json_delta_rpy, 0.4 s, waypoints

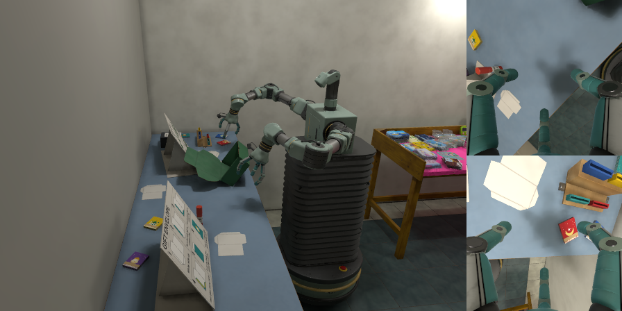R 519 -460 139, 24 -27 -93, -38 -91 17, 116, tips 0 -66 146, 57 33 147, -57 33 147. L 496 236 156, 44 0 -90, -45 -87 -22, 96, tips 0 56 147, 48 -28 147, -48 -28 147. Base. Camera 776 1685 896, -13 -91 -40, -99 14 0

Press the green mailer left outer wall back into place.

{"right": {"position": {"x": -3.3, "y": -137.4, "z": -23.9}, "rotation": {"roll": -4.0, "pitch": -2.2, "yaw": -9.3}, "thumb": {"thumb_x": 0.0, "thumb_y": -0.3, "thumb_z": -0.1}, "index": {"index_x": -0.2, "index_y": 0.1, "index_z": -0.2}, "middle": {"middle_x": -0.2, "middle_y": 0.1, "middle_z": -0.1}}, "left": {"position": {"x": 0.1, "y": -0.5, "z": 0.0}, "grip": 0.68, "thumb": {"thumb_x": 0.0, "thumb_y": 0.0, "thumb_z": 0.3}, "index": {"index_x": -0.3, "index_y": 0.2, "index_z": -0.3}, "middle": {"middle_x": 0.3, "middle_y": 0.3, "middle_z": -0.3}}, "base": {"forward": 0.0, "left": -0.1, "turn_left": 0.0}}
